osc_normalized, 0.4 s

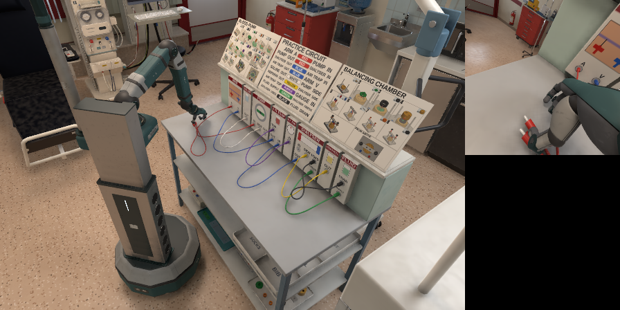R 548 -168 865, 13 16 -98, 80 -60 0, 39, tips 15 10 115, 15 84 116, 7 44 74. Base. Camera -1048 -768 1978, 75 18 -64, 23 -97 0

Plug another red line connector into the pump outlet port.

[-0.031, 0.030, -0.028, 0.000, 0.000, 0.000, 0.17, 0.000, 0.000, 0.000, 0.000, 0.000, 0.000, 0.000, 0.000, 0.000, 0.000, 0.000, 0.000]
